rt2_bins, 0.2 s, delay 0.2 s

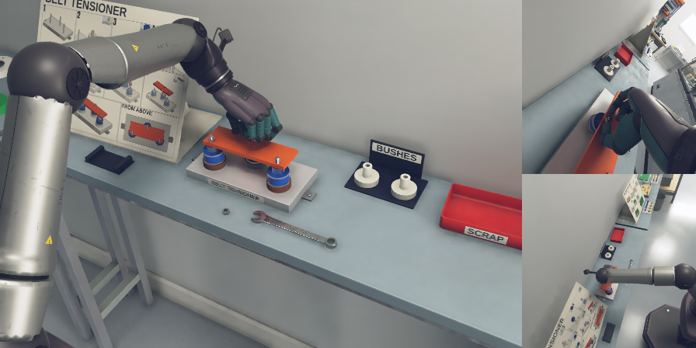R 661 4 959, 0 0 -100, 15 -99 0, 9, tips 18 30 106, 18 64 108, 7 43 74, -10 40 66, -21 40 59. Base. Camera -100 -523 1641, 64 43 -64, 52 -85 -6

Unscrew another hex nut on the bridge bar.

0 128 128 128 128 128 133 251 128 130 128 128 126 128 128 128 128 128 128 128 128 128 128 128 128 128
